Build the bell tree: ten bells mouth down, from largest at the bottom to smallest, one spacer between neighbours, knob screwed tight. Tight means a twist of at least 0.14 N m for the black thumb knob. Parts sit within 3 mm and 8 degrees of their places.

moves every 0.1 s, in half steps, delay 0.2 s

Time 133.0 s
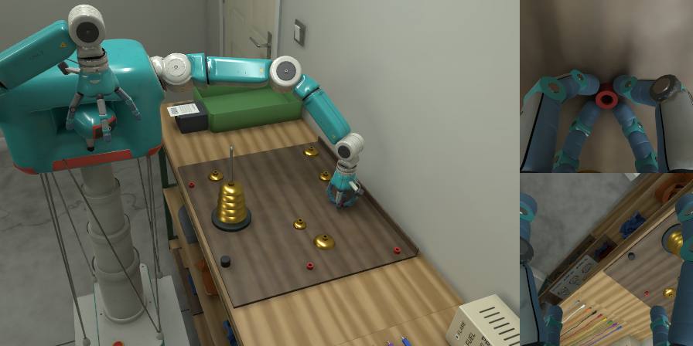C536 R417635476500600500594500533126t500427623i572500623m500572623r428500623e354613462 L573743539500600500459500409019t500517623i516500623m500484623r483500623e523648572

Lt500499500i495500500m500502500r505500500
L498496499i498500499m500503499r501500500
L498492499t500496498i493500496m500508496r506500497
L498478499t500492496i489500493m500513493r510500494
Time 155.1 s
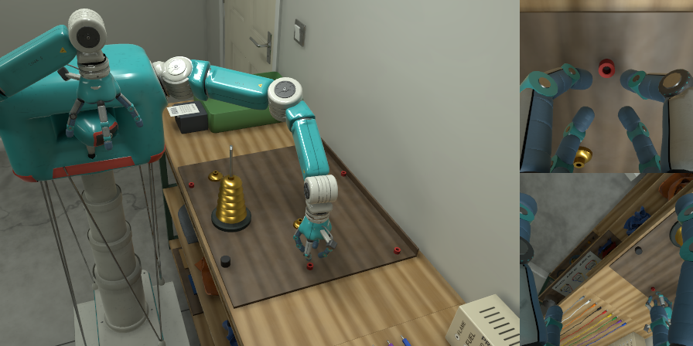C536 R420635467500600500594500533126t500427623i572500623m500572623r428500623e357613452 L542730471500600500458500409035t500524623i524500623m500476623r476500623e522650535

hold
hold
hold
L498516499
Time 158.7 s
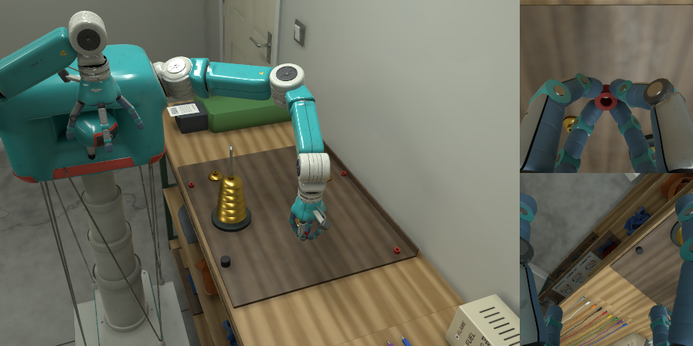C536 R420635467500600500594500533126t500427623i572500623m500572623r428500623e357613452 L535709469500600500458500409012t500513623i513500623m500487622r488500623e523640539

L466404495e493458502
L461408491
L454412487
L442418484
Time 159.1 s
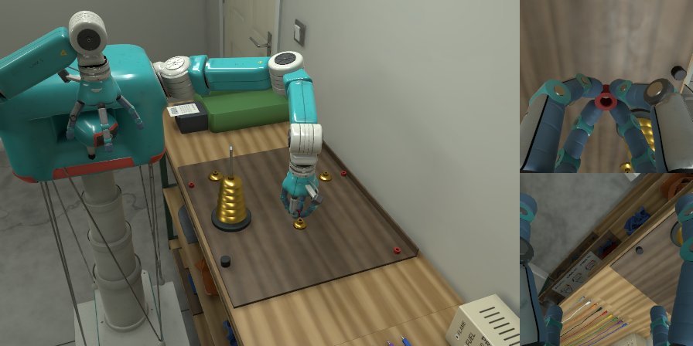C536 R420635467500600500594500533126t500427623i572500623m500572623r428500623e357613452 L528689467500600500458500409012t500513623i513500623m500487622r488500623e522632540

L437428482
L437446482
L440464483
L454480487
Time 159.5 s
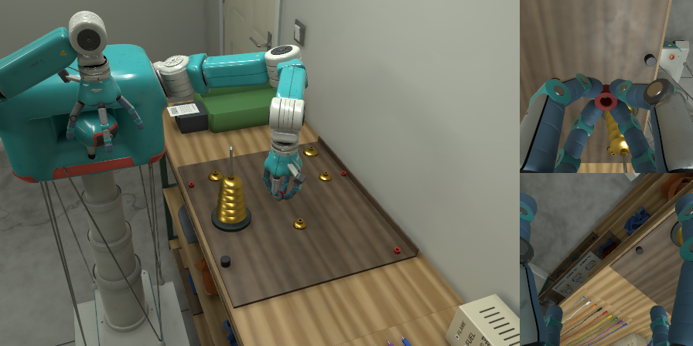C536 R420635467500600500594500533126t500427623i572500623m500572623r428500623e357613452 L516673463500600500458500409012t500513623i513500623m500487622r488500623e520625536

L465490490
L480496496
hold
hold
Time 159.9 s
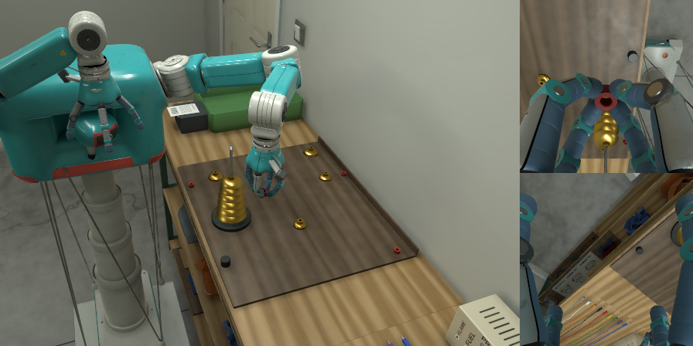C536 R420635467500600500594500533126t500427623i572500623m500572623r428500623e357613452 L507670460500600500458500409012t500513623i513500623m500487622r488500623e518624532

hold
hold
hold
hold
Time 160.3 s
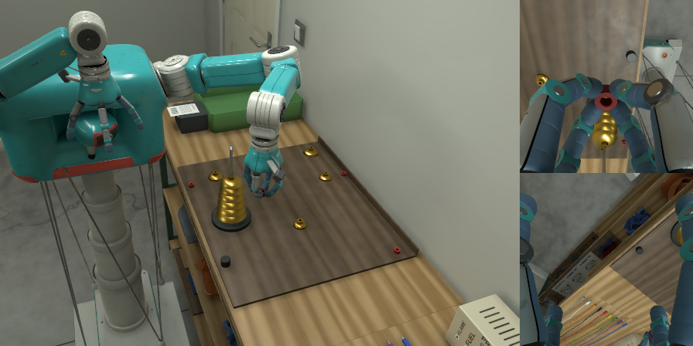C536 R420635467500600500594500533126t500427623i572500623m500572623r428500623e357613452 L506670460500600500458500409012t500513623i513500623m500487622r488500623e518624532

L501496502
hold
hold
Li486500492m501512494r512500494
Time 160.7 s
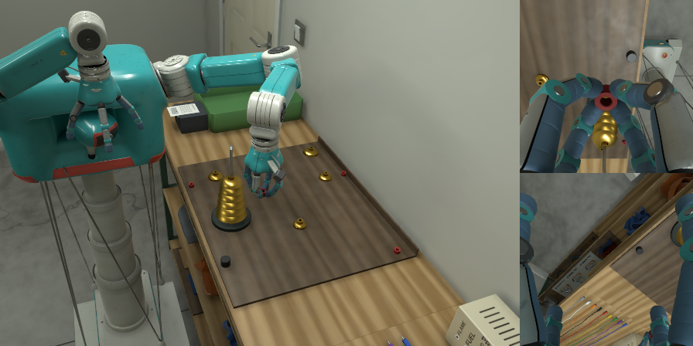C536 R420635467500600500594500533126t500427623i572500623m500572623r428500623e357613452 L507670460500600500458500409012t500513623i513500623m500487622r488500623e518624532

hold
B493500500
B482500500
B470500500
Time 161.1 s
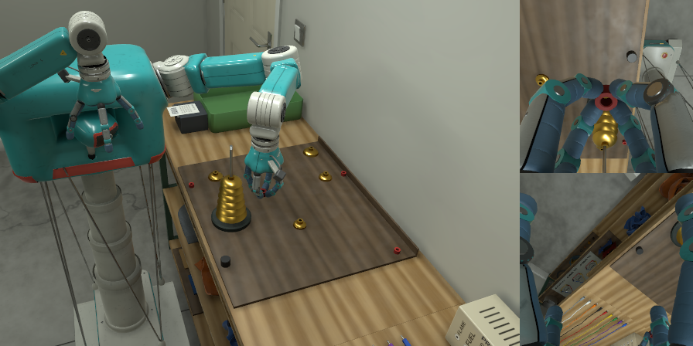C536 R420635467500600500594500533126t500427623i572500623m500572623r428500623e357613452 L507670460500600500458500409012t500513623i513500622m500487622r487500623e518624532

B459500500
B450500500
B443500500
B438500499
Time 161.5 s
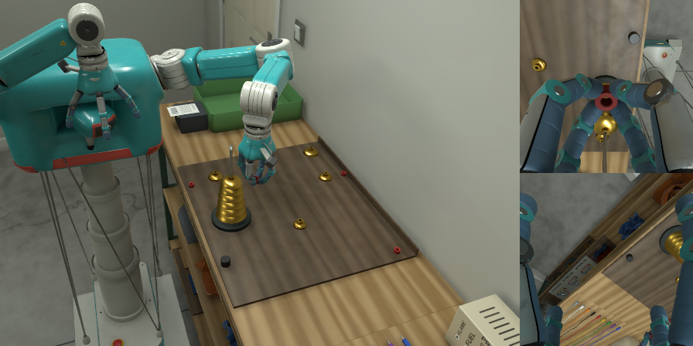C536 R415635481500600500594500533126t500427623i572500623m500572623r428500623e353613464 L502670475500600500458500409012t500513623i513500622m500487622r487500623e513623544

B436500499
B438500499
B442500499
B449500499
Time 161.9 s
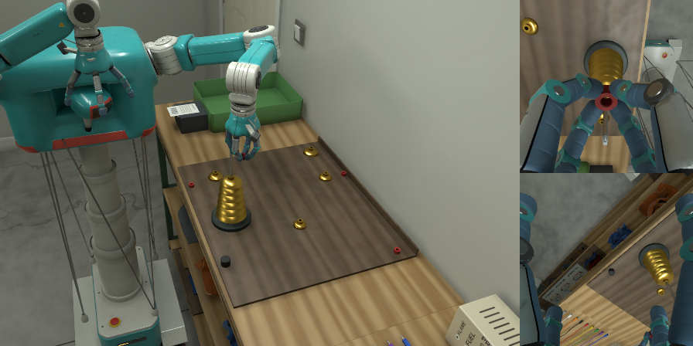C536 R406635506500600500594500533126t500427623i572500623m500572623r428500623e344613489 L493670500500600500458500409012t500513623i513500622m500487622r487500623e505624568

B459500499
B470500500
B482500500
hold
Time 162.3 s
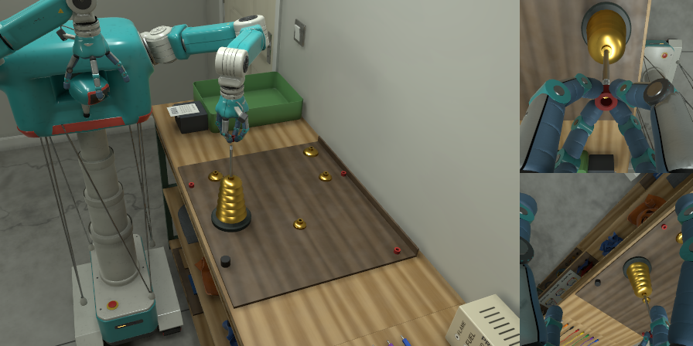C536 R399635526500600500594500533126t500427623i572500623m500572623r428500623e337613509 L486669519500600500458500409012t500513623i513500622m500487622r487500623e497624588

hold
hold
Li487500494
hold
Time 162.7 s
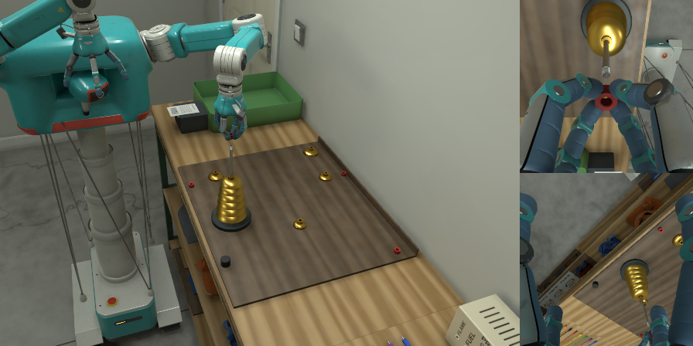C536 R398635527500600500594500533126t500427623i572500623m500572623r428500623e335613513 L485670521500600500458500409012t500513623i513500622m500487622r487500623e496624593

hold
hold
hold
hold
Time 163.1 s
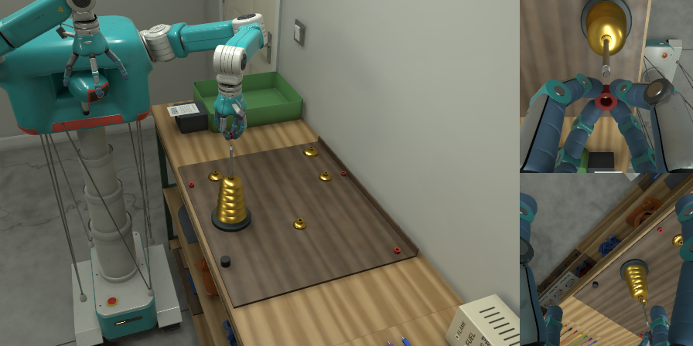C536 R398635528500600500594500533126t500427623i572500623m500572623r428500623e335613513 L485670521500600500458500409012t500513623i513500623m500487622r487500623e496624593

hold
L500506500
L502516499
R499498502 L502516499
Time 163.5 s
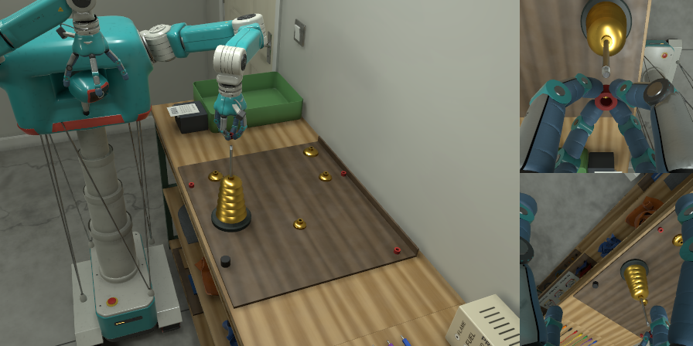C536 R398635528500600500594500533126t500427623i572500623m500572623r428500623e335613513 L485670521500600500458500409012t500513623i513500623m500487622r487500623e496624593

L501508498
hold
L499498502
hold
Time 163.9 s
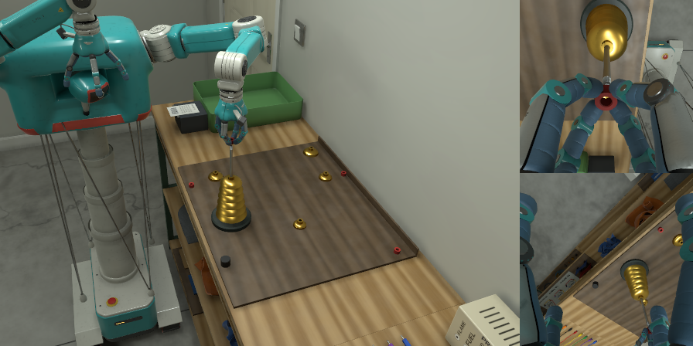C536 R398635528500600500594500533126t500427623i572500623m500572623r428500623e335613513 L485673520500600500458500409012t500513623i513500623m500487622r487500623e496625592

Li486500493m501511495
hold
L498498501
L498502501
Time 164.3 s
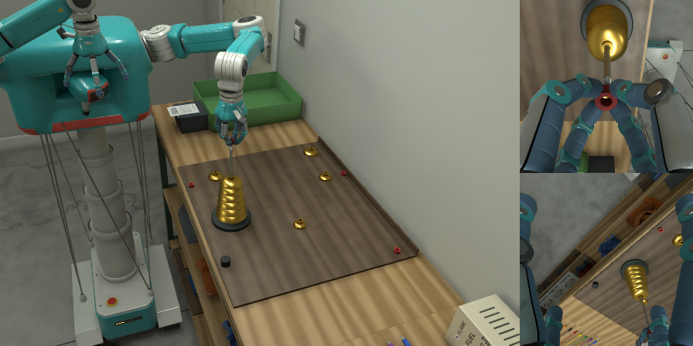C536 R398635528500600500594500533126t500427623i572500623m500572623r428500623e335613513 L486674521500600500458500409012t500513623i513500623m500487622r487500623e496625592

L498506501498500499500
L498506501
L499506502
L499506502
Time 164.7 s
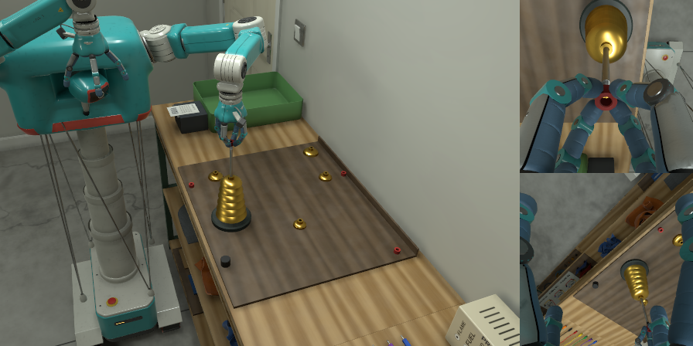C536 R398635527500600500594500533126t500427623i572500623m500572623r428500623e335613513 L485675520500600500458500409012t500513623i513500623m500487623r487500623e496626592

hold
Lt500493496i488500493m501509495r510500495
Lt500494497i490500494m501507496r508500496
hold
